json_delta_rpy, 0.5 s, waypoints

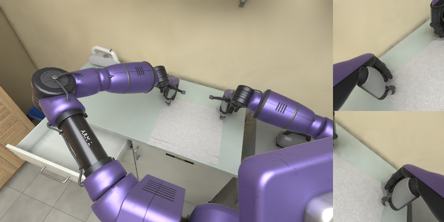R 838 171 926, -1 0 -100, 100 1 -1, 34, tips 26 52 218, 37 112 219, 7 112 219, -22 113 212, -48 117 191. L 816 520 926, -1 0 -100, -100 0 1, 32, tips 27 -53 218, 37 -110 219, 7 -112 219, -22 -113 213, -48 -117 191. Camera 6 308 1807, 62 18 -77, 34 -94 6

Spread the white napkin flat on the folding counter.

{"right": {"position": {"x": 43.5, "y": -0.3, "z": -2.3}, "rotation": {"roll": 0.3, "pitch": -1.3, "yaw": -0.2}, "thumb": {"thumb_x": 0.1, "thumb_y": -0.1, "thumb_z": -0.4}, "index": {"index_x": 0.0, "index_y": -0.1, "index_z": 0.3}, "middle": {"middle_x": 0.0, "middle_y": -0.3, "middle_z": 0.4}, "little": {"little_x": 0.1, "little_y": -0.1, "little_z": -0.7}}, "left": {"position": {"x": 54.2, "y": 1.5, "z": -2.1}, "rotation": {"roll": 0.3, "pitch": -1.2, "yaw": 0.3}, "grip": 0.21, "thumb": {"thumb_x": -0.6, "thumb_y": 1.0, "thumb_z": 0.0}, "index": {"index_x": 0.0, "index_y": -3.9, "index_z": 0.0}, "middle": {"middle_x": 0.2, "middle_y": 0.1, "middle_z": 0.6}, "ring": {"ring_x": 0.0, "ring_y": -0.2, "ring_z": 0.5}, "little": {"little_x": -0.2, "little_y": 0.7, "little_z": 0.1}}}
